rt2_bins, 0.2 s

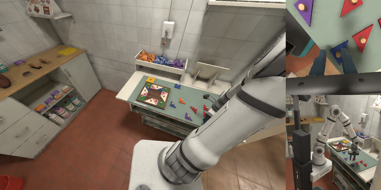R 327 -249 70, 0 1 -100, 67 -74 -1, 29. Base. Camera 0 155 662, 64 5 -76, 8 -100 0

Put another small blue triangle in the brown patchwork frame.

0 121 116 123 127 126 126 189 128 128 128
